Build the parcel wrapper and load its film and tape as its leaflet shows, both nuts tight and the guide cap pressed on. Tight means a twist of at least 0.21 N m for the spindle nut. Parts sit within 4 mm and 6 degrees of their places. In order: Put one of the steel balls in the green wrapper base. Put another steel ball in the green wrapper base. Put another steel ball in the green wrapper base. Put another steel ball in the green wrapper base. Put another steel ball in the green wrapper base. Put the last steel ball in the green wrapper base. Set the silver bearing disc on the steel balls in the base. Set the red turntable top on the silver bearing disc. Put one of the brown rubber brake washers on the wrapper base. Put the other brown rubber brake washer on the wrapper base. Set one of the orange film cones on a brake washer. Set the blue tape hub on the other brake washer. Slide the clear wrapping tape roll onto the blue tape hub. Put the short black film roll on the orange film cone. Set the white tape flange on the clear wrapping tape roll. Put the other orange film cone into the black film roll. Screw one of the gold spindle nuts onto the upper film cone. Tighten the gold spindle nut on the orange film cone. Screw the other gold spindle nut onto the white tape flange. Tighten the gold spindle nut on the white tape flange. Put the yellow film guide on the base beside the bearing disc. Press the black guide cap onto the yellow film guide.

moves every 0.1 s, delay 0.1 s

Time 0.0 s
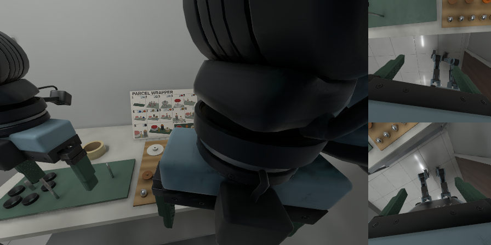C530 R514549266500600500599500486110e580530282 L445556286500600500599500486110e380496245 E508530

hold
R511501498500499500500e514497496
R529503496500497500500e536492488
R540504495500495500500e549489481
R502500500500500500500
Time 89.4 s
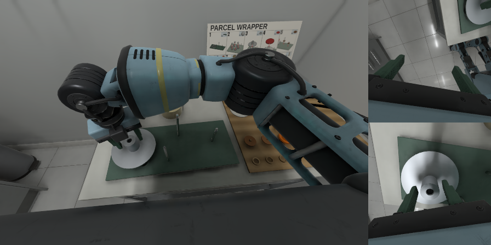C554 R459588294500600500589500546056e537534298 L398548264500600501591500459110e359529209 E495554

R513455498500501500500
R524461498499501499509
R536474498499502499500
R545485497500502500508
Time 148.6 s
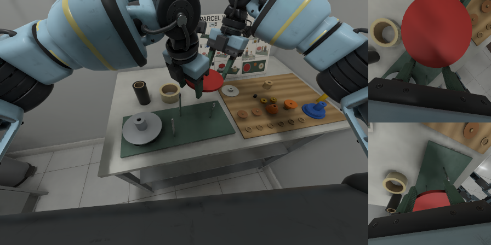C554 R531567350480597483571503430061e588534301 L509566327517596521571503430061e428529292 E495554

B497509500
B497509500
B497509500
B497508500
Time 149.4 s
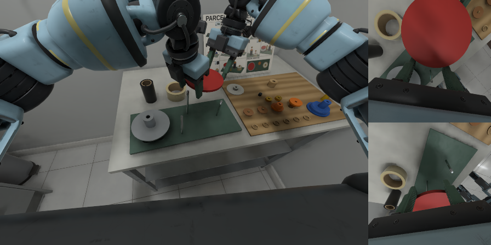C554 R531567350480597483571503430061e589534301 L509566327517596521571503430061e428529292 E495554

hold
hold
B499502500
B499504500
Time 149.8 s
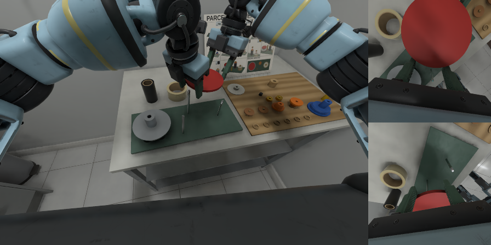C555 R531567350480597483571503430061e589534301 L509566327517596521571503430061e428529292 E495554

B498505500
B498506500
B497507500
B497508500
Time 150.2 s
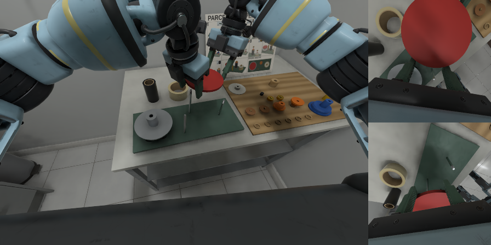C554 R531567350480597483571503430061e588534301 L509566327517596521571503430061e428529292 E495554

B497509500
B497510500
B497510500
B497509500
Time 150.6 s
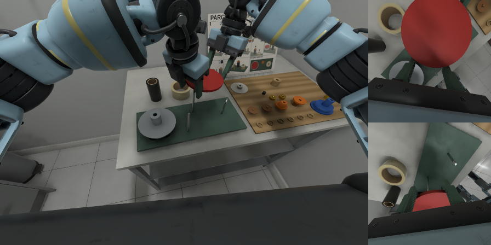C554 R531567350480597483571503430061e588534301 L509566327517596521571503430061e428529292 E495554

B497509500
B497509500
B497508500
B497507500
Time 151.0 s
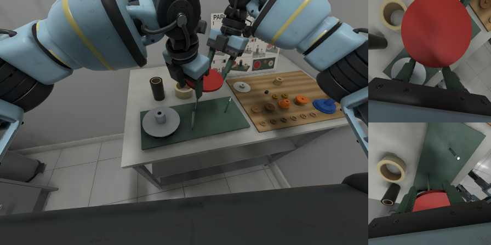C554 R531567350480597483571503430061e588534301 L509566327517596521571503430061e428529292 E495554

B498505500
B499504500
B499503500
hold
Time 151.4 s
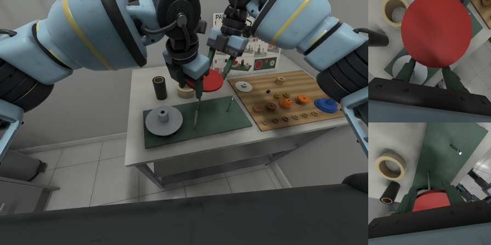C554 R531567350480597483571503430061e589534301 L509566327517596521571503430061e428529292 E495554

hold
B500502500
B499504500
B498505500
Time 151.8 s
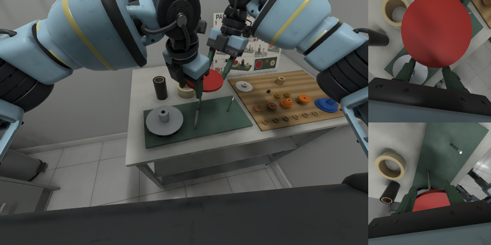C554 R531567350480597483571503430061e588534301 L509566327517596521571503430061e428529292 E495554

B498506500
B497508500
B497509500
B497509500
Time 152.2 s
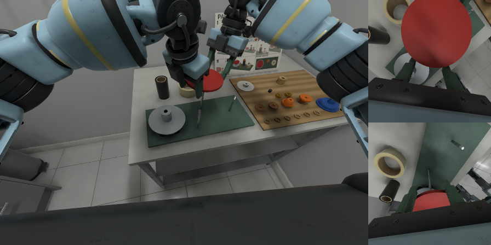C555 R531567350480597483571503430061e588534301 L509566327517596521571503430061e428529292 E495554

B497509500
B496510500
B497510500
B497509500
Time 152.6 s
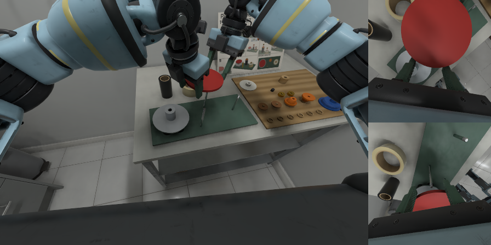C555 R531567350480597483571503430061e588534301 L509566327517596521571503430061e428529292 E495554

B497508500
B497508500
B498507500
B498505500
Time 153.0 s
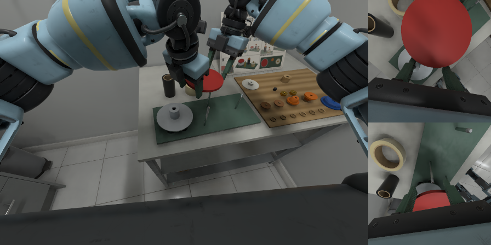C554 R531567350480597483571503430061e588534301 L509566327517596521571503430061e428529292 E495554

B499503500
B499502500
hold
B500501500
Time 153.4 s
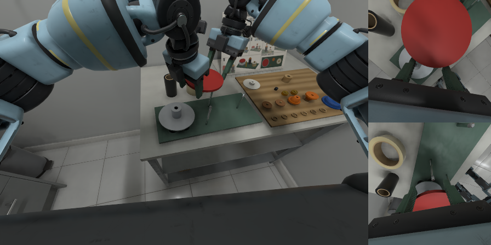C554 R531567350480597483571503430061e589534301 L509566327517596521571503430061e428529292 E495554

B500502500
B499504500
B498506500
B497507500
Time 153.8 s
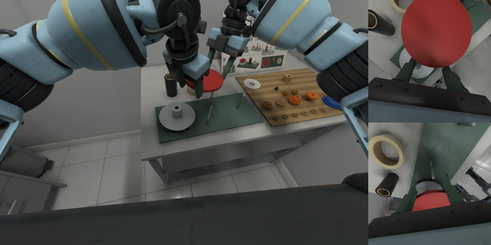C555 R531567350480597483571503430061e588534301 L509566327517596521571503430061e428529292 E495554

B497508500
B497509500
B497509500
B497509500
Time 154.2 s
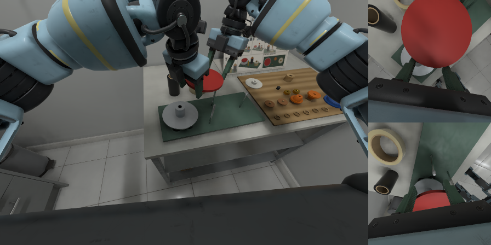C554 R531567350480597483571503430061e588534301 L509566327517596521571503430061e428529292 E495554

B497510500
B496510500
B496509500
B497508500
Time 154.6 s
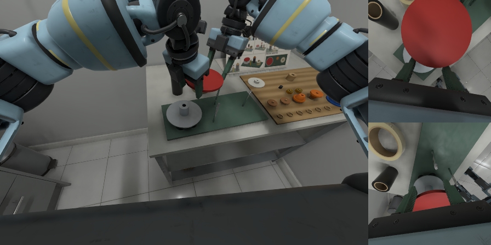C555 R531567350480597483571502430061e588534301 L509566327517596521571503430061e428529292 E495554

B498507500
B498506500
B498505500
B499504500
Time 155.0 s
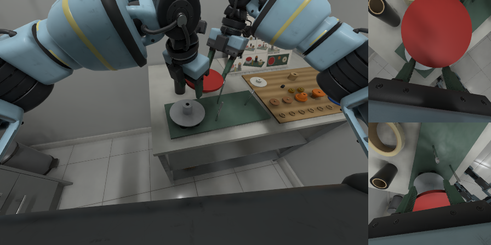C555 R531567350480597483571502430061e589534301 L509566327517596521571503430061e428529292 E495554

hold
B500501500
B499503500
B497507500
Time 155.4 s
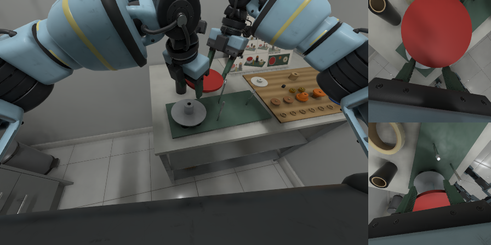C555 R531567350480597483571503430061e588534301 L509566327517596521571503430061e428529292 E495554

B496510500
B496513500
B496514500
B495514500
